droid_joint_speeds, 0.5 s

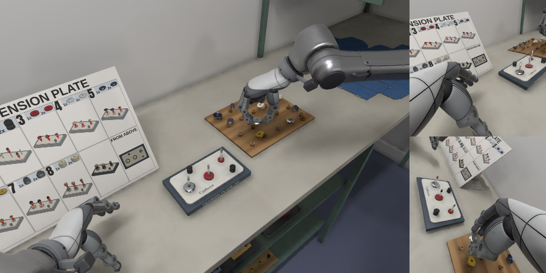R joints 28 83 -26 133 74 -58 22, 538 -324 120, 0 0 -100, 82 57 0, 24, tips 15 29 134, 25 69 136, 6 70 136, -11 45 65. L joints 62 75 -72 117 -106 26 -134, 532 126 78, -6 -45 -89, -91 40 -14, 104, tips 9 10 133, 25 -112 135, 6 -113 135, -11 -113 131. Torso joints 681. Base. Camera 189 160 601, 56 -47 -68, -67 -74 -4

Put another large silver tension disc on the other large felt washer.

[0.34, -0.41, -0.27, 0.14, -0.35, -0.38, 0.42, 0.91, 0.000, 0.000, -0.002, 0.000, 0.000, 0.000, 0.000, 0.000, 0.000, 0.000, 0.000, 0.000, 0.00, 0.00, 0.00, 0.00, 0.00, 0.00, 0.00, 0.00, 0.000, 0.000, 0.000, 0.000, 0.000, 0.000, 0.000, 0.000, 0.000, 0.000, 0.000, 0.000, 0.000, 0.000, 0.000, 0.000]
